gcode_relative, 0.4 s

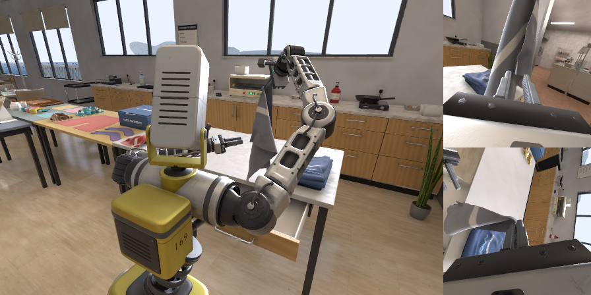R 584 -55 1339, 59 57 -57, 42 39 82, 2. L 507 36 1095, 60 -79 12, -80 -61 -1, 25. Base. Camera -377 -366 1448, 81 45 -37, 49 -87 1

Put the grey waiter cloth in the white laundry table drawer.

T1 G91 G1 X0.0 Y0.0 Z0.0 A0.0 B0.0 C0.0 S0.3
T2 G91 G1 X19.8 Y-20.4 Z-0.1
